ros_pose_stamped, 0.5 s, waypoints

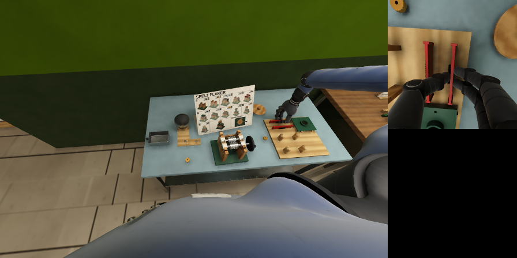R 621 -783 34, -4 1 -100, 99 -12 -4, 4, tips 0 -15 176, 15 12 177, -15 11 178. Base. Camera 124 -26 900, 53 -10 -84, -20 -98 -1
pose: {position: {x: 0.6205, y: -0.7832, z: 0.0336}, orientation: {x: -0.747, y: -0.665, z: 0.012, w: 0.014}}
gripper: {position: 0.0038}
thumb: {thumb_x: 0.0000, thumb_y: -0.0147, thumb_z: 0.1759}
index: {index_x: 0.0152, index_y: 0.0121, index_z: 0.1766}
middle: {middle_x: -0.0152, middle_y: 0.0111, middle_z: 0.1779}
base: {forward: 0.0000, left: 0.0000, turn_left: 0.000}

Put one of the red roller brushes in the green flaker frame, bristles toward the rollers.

pose: {position: {x: 0.6205, y: -0.7832, z: 0.0376}, orientation: {x: -0.750, y: -0.661, z: 0.008, w: 0.015}}
gripper: {position: 0.0153}
thumb: {thumb_x: 0.0000, thumb_y: -0.0197, thumb_z: 0.1768}
index: {index_x: 0.0152, index_y: 0.0182, index_z: 0.1779}
middle: {middle_x: -0.0152, middle_y: 0.0177, middle_z: 0.1778}
base: {forward: 0.0004, left: 0.0000, turn_left: 0.000}
